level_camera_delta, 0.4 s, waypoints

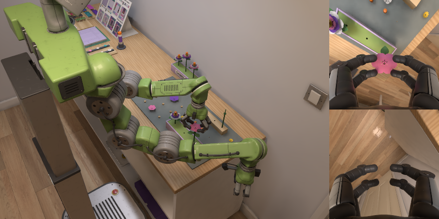R 312 1055 640, 0 100 0, 20 0 98, 24, tips 19 -20 130, 18 20 130, -18 20 131, -18 -20 131. L 148 1013 932, 0 100 0, 91 0 -41, 30, tips 18 24 130, 18 -22 130, -18 -22 130, -18 22 130. Base. Camera 1180, 0 69 72, 100 0 0

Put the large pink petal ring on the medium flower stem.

R500500500500500500499t500500500i500500500m500500500r500500500 L499504500500501500486t500499499i500503499m500502499r500497499 B500500500
